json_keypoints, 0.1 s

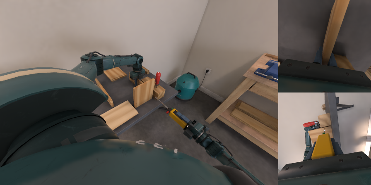R 450 94 48, 18 98 0, 0 0 -100, 42. L 521 476 29, 0 1 -100, 98 -18 0, 15. Base. Head 43 46. Camera 86 54 546, 51 48 -72, 68 -73 0
{"right": {"points": [428.0, -23.8, 47.3, 449.9, 94.1, 78.6, 450.1, 94.3, 16.8]}, "left": {"points": [520.9, 474.8, 148.6, 537.9, 472.8, 28.5, 503.8, 479.1, 28.6]}, "base": [0.0, 0.0, 0.000], "head": [0.750, 0.800]}

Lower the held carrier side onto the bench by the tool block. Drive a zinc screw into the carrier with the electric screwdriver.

{"right": {"points": [428.9, -22.9, 47.1, 450.9, 95.0, 73.5, 451.0, 95.2, 21.5]}, "left": {"points": [521.1, 474.8, 136.6, 530.1, 473.5, 16.5, 510.3, 477.2, 16.7]}, "base": [0.2, 0.0, 0.000]}
